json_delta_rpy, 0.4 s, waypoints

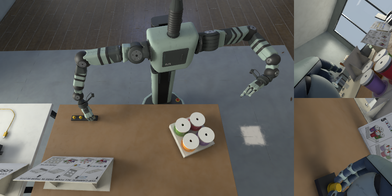R 220 -602 31, 0 0 -100, 96 28 0, 12, tips 13 24 105, 17 50 106, 3 47 106, -11 45 102. L 356 375 257, 29 -55 -78, -37 69 -62, 61, tips 13 11 103, 13 -89 104, 6 -36 62, -8 -34 56. Base. Camera 734 -228 1106, -48 4 -87, 17 98 -5

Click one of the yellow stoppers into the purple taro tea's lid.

{"right": {"position": {"x": 0.0, "y": 0.0, "z": 8.0}, "grip": 0.00, "thumb": {"thumb_x": 1.0, "thumb_y": 13.1, "thumb_z": -3.3}, "index": {"index_x": 0.0, "index_y": -8.3, "index_z": -2.1}, "middle": {"middle_x": 0.0, "middle_y": -2.5, "middle_z": -1.6}, "ring": {"ring_x": 0.0, "ring_y": -2.2, "ring_z": -0.1}}, "left": {"position": {"x": 0.5, "y": -0.1, "z": -0.1}, "thumb": {"thumb_x": 1.0, "thumb_y": -0.7, "thumb_z": 0.2}, "middle": {"middle_x": 0.0, "middle_y": -0.1, "middle_z": -0.8}, "ring": {"ring_x": 0.0, "ring_y": 0.3, "ring_z": 0.2}}}
